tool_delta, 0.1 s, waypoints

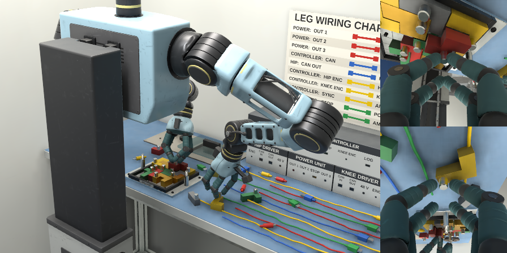R 84 745 1398, -26 93 28, -72 0 -69, 15, tips 19 -16 131, 19 15 131, -19 16 131, -19 -16 131. L -42 713 1536, -16 88 -45, 95 2 -32, 5, tips 19 11 130, 19 -10 130, -19 -5 130, -19 5 130. Base. Camera 787, 0 37 93, 100 -1 0

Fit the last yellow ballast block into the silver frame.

R500500499500501499499t500502500i500498500m500498500r500502500 L500500499500500500495t500479489i501532479m500529479r500471480 B501500500
